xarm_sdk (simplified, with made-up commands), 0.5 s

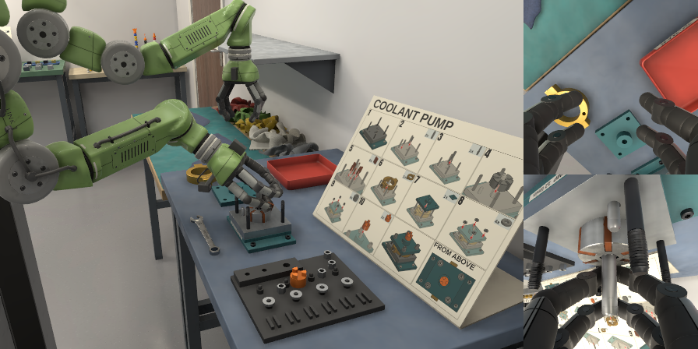R 504 -62 83, 75 -24 -61, 31 95 0, 0, tips 18 -8 147, 18 8 147, -18 5 146, -18 -6 146. L 480 286 170, 0 0 -100, 89 -46 0, 55, tips 19 35 146, 18 -36 146, -18 -35 147, -18 35 146. Base. Camera 369 -899 481, 13 92 -38, 99 -14 -1
right.set_servo_cartesian([504.4, -61.6, 83.3, 179.9, 52.4, 162.1])
right.set_gripper_position(2)
right.move_thumb(18.2, -8.3, 147.1)
right.move_index(18.4, 8.0, 147.5)
right.move_middle(-18.4, 5.5, 145.9)
right.move_ring(-18.4, -6.3, 145.7)
left.set_servo_cartesian([480.5, 286.0, 169.9, 179.9, -0.1, 62.9])
left.set_gripper_position(369)
left.move_thumb(18.7, 35.1, 146.2)
left.move_index(18.4, -35.7, 146.4)
left.move_middle(-18.4, -35.1, 146.6)
left.move_ring(-18.4, 35.3, 146.1)
base.move(0.0, 0.0, 0.0)

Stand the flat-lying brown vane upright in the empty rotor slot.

right.set_servo_cartesian([501.2, -60.9, 85.7, 180.0, 52.2, 162.1])
right.set_gripper_position(0)
right.move_thumb(18.1, -2.4, 144.1)
right.move_index(18.4, -1.6, 143.4)
right.move_middle(-18.4, 0.6, 143.4)
right.move_ring(-18.4, -2.0, 143.9)
left.set_servo_cartesian([480.2, 286.3, 170.0, 179.9, -0.2, 62.9])
left.set_gripper_position(368)
left.move_thumb(18.7, 34.9, 146.2)
left.move_index(18.4, -36.2, 146.3)
left.move_middle(-18.4, -34.9, 146.6)
left.move_ring(-18.4, 35.4, 146.2)
base.move(0.0, -0.1, 0.0)
